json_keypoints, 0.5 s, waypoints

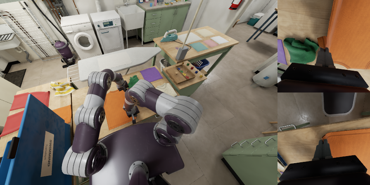R 291 -75 854, 2 -19 -98, -12 97 -19, 3. L 541 -50 891, 8 -19 -98, -12 97 -20, 4. Base. Camera 10 -21 1638, 53 -16 -83, -29 -96 0
{"right": {"points": [288.5, -52.8, 971.8, 292.8, -86.6, 856.2, 290.0, -63.7, 851.8]}, "left": {"points": [531.9, -27.2, 1007.9, 539.8, -38.9, 888.1, 542.6, -62.0, 892.9]}, "base": [0.0, 0.0, 0.000]}

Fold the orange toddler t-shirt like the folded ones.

{"right": {"points": [284.1, -10.3, 965.3, 290.4, -63.2, 857.2, 287.9, -43.2, 849.4]}, "left": {"points": [525.3, 31.1, 1001.8, 534.5, 3.7, 884.8, 537.1, -17.5, 892.1]}}
